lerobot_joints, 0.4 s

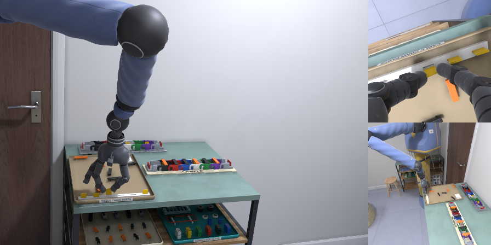R joints 66 85 -109 123 -47 -19 0, 413 -494 50, 6 13 -99, -47 88 9, 48, tips 0 -15 176, 15 19 181, -15 91 178. Torso joints 904. Base. Camera -618 -1372 717, 83 48 -29, 52 -85 10
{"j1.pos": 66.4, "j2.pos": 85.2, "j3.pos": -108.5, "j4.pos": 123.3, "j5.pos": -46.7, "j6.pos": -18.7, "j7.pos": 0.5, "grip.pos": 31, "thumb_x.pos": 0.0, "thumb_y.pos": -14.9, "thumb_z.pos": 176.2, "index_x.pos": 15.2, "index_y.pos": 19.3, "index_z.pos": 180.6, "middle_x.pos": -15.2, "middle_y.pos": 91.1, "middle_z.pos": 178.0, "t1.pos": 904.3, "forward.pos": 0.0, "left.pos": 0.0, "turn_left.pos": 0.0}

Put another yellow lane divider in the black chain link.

{"j1.pos": 68.4, "j2.pos": 85.4, "j3.pos": -105.7, "j4.pos": 126.0, "j5.pos": -51.6, "j6.pos": -18.4, "j7.pos": 4.5, "grip.pos": 21, "thumb_x.pos": 0.0, "thumb_y.pos": -8.0, "thumb_z.pos": 174.0, "index_x.pos": 15.2, "index_y.pos": 9.6, "index_z.pos": 177.4, "middle_x.pos": -15.2, "middle_y.pos": 90.8, "middle_z.pos": 178.1, "t1.pos": 904.2, "forward.pos": 0.0, "left.pos": 0.0, "turn_left.pos": 0.0}
